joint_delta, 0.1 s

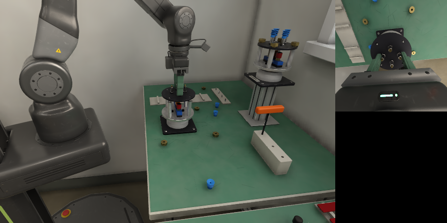R joints -1 27 104 -1 49 23, 452 -60 977, 0 -1 -100, -37 -93 1, 57. Torso joints 490. Base. Camera 119 -612 1259, 40 76 -51, 88 -47 -1

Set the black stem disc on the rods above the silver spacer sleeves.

R501505503499490499490 B500500500
